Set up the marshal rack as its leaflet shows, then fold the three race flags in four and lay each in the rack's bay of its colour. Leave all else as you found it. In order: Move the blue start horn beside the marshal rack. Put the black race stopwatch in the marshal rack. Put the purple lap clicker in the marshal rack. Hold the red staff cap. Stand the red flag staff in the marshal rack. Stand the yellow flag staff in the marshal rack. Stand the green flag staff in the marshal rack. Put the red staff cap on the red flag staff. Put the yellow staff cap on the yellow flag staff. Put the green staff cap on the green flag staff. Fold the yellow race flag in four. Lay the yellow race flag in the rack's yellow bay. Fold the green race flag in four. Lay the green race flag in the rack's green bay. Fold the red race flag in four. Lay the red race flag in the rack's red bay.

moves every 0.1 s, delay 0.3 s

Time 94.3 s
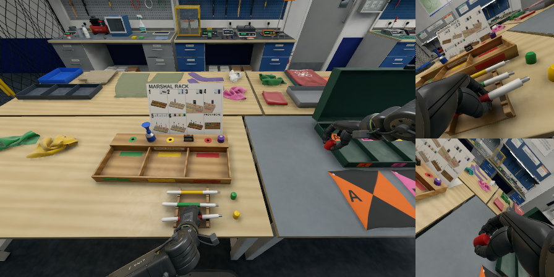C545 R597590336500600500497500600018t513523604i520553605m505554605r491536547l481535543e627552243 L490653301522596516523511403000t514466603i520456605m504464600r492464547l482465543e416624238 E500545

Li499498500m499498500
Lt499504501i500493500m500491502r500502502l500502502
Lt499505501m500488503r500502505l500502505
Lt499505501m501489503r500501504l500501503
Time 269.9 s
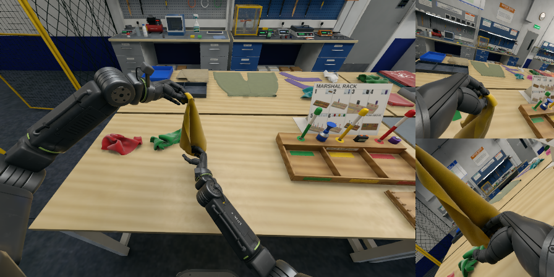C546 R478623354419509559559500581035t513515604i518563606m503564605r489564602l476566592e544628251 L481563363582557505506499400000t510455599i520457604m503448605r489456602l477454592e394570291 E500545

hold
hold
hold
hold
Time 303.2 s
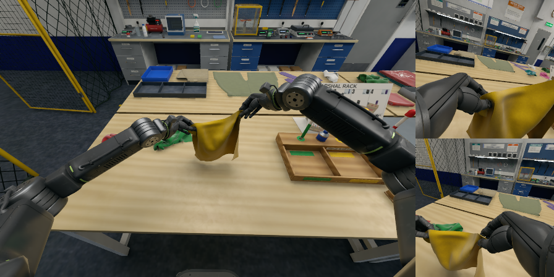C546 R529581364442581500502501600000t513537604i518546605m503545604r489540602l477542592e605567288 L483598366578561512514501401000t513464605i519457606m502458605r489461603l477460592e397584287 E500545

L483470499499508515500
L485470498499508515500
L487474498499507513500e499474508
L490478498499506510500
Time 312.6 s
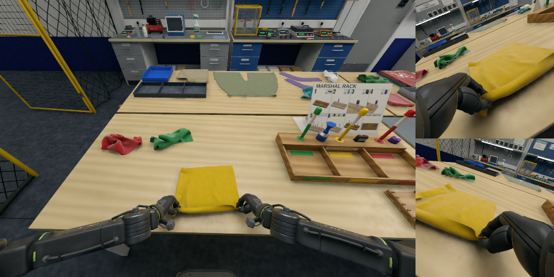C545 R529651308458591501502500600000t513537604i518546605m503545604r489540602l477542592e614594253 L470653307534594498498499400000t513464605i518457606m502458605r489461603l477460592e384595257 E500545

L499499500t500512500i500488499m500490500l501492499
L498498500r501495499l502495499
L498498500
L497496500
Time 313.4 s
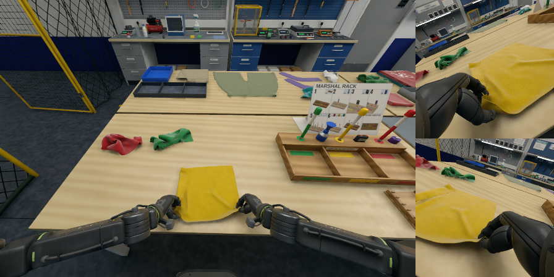C545 R529651308458591501502500600000t513537604i518546605m503545604r489540602l477542592e614594253 L469652308534594499498500400030t513482604i518439605m503440605r490439602l477437592e384594257 E500545

L489463503501500502500
L488466513500500505500
L489468526500500509500
L489471541500500511500
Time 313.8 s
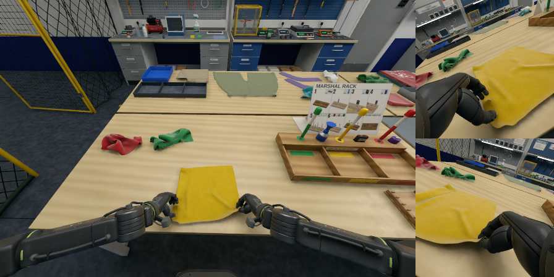C545 R529651308458591501502500600000t513537604i518546605m503545604r489540602l477542592e614594253 L466643308533594499499500400034t513484604i518437605m503438605r490437602l477436592e380589257 E500545

L491472550500500512500e510493534
L493476547501500510500e511493532
L494481538501500507500
L496488523
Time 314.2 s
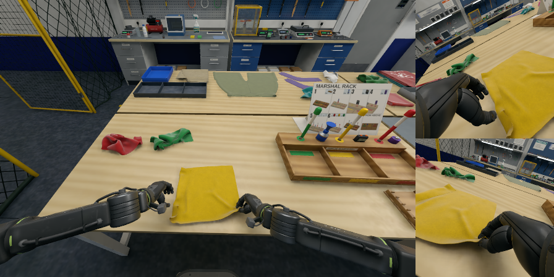C545 R529651308458591501502500600000t513537604i518546605m503545604r489540602l477542592e614594253 L462634317525597500499500400034t513484604i518437605m503438605r490437602l477435592e381585264 E500545

L498494511500500502500
hold
hold
hold
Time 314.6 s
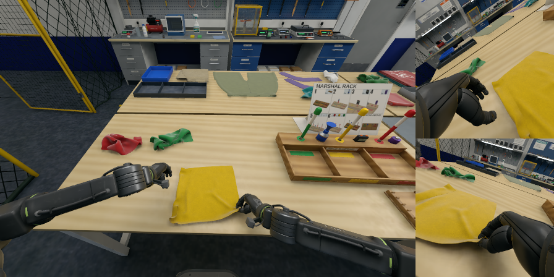C546 R529651308458591501502500600000t513537604i518546605m503545604r489540602l477542592e614594253 L460629328518598500498500400034t513484604i518437605m503438605r490437602l477435592e383584270 E500545

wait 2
L500500496501504500500t500506500i500494500m500494500r500494500l500494500
L500500492501509501500t500511500i500489500m500488500r500488500l500491500
L501501487502516502500t500513500i500487500m500487500r500487500l500489499
L501502483502521502500
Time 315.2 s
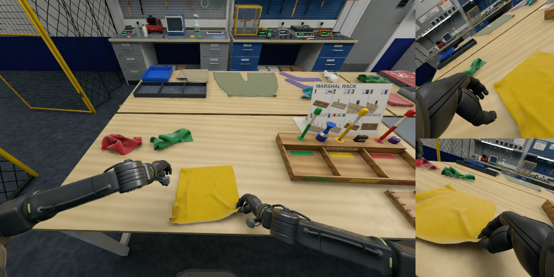C546 R529651308458591501502500600000t513537604i518546605m503545604r489540602l477542592e614594253 L460629329517599500498500400036t513485604i518436605m503437605r490436602l477434592e384584270 E500545

L501503480502524502500
L500503480502525502500
L501504480502525502500
L502505482502525502500
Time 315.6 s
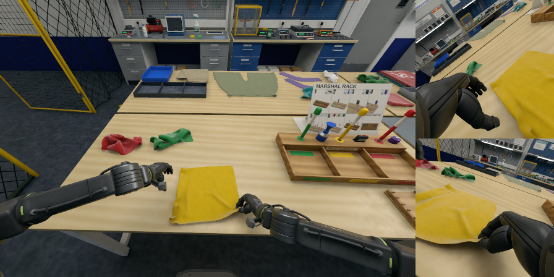C546 R529651308458591501502500600000t513537604i518546605m503545604r489540602l477542592e614594253 L460629325515599499482501402060t512497604i518424605m503424605r490424602l477424591e381581267 E500545

L502506483502525502500
L501506484502525502500
L502506484502525502500
L502506484502525502500
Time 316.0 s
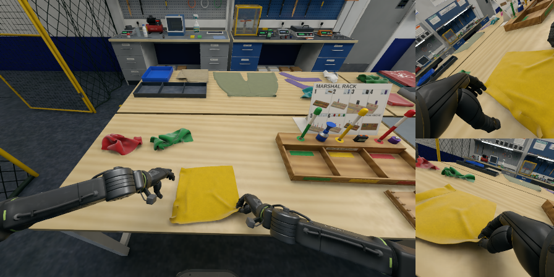C546 R529651308458591501502500600000t513537604i518546605m503545604r489540602l477542592e614594253 L461631319512599497455503411062t512498604i518423605m503424605r490423602l477423591e378578264 E500545

L502507485502525502500
L502508486502526502500
L501508487502526502500
L501510487502526502500
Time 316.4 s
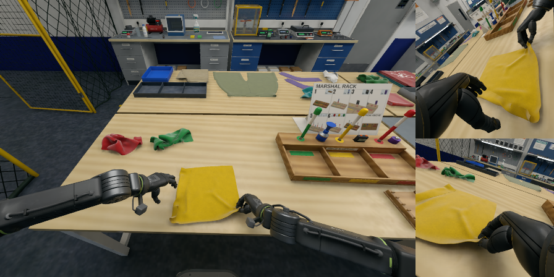C546 R529651308458591501502500600000t513537604i518546605m503545604r489540602l477542592e614594253 L461633314508600497432503426062t512498604i518423605m503424605r490423602l477423591e377575263 E500545

L501510489502525502500
L502511489502525502500
L502511490502525502500
L502511491503526502500
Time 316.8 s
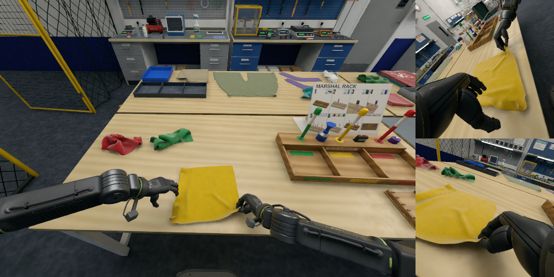C546 R529651308458591501502500600000t513537604i518546605m503545604r489540602l477542592e614594253 L461636310505600497414503449062t512498604i518423605m503424605r490423602l477423591e377574264 E500545

L502512492503526502500e506501513
L502512493502524502500
L501514493501517502500
L501515494
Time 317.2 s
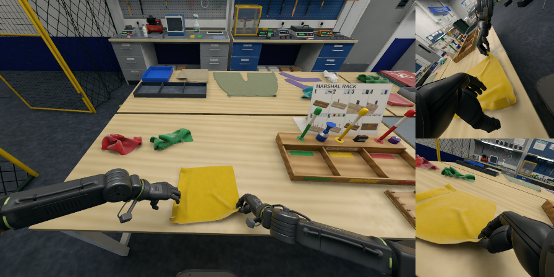C546 R529651308458591501502500600000t513537604i518546605m503545604r489540602l477542592e614594253 L462640307502600499403502474062t512498604i518423605m503424605r490423602l477423591e378575266 E500545

L501517495
L501520496
L500521497
L500521497
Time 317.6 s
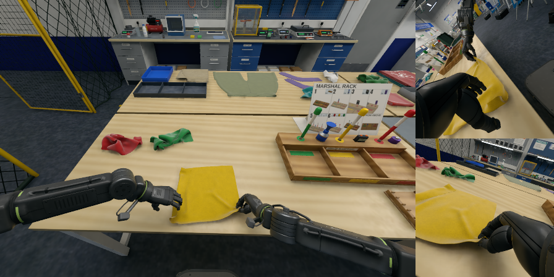C546 R529651308458591501502500600000t513537604i518546605m503545604r489540602l477542592e614594253 L462645305500600500400500492062t512498604i518423605m503424605r490423602l477423591e380576269 E500545

L501518497
L502514497
L501509498
hold
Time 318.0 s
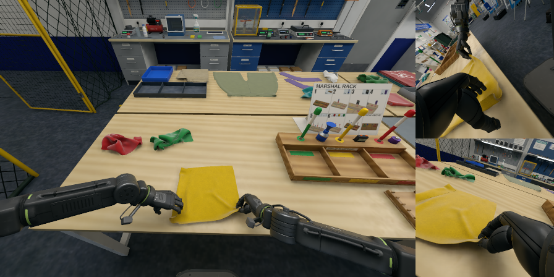C546 R529651308458591501502500600000t513537604i518546605m503545604r489540602l477542592e614594253 L462651304500600500400500493062t512498604i518423605m503424605r490423602l477423591e381579269 E500545

hold
hold
hold
hold
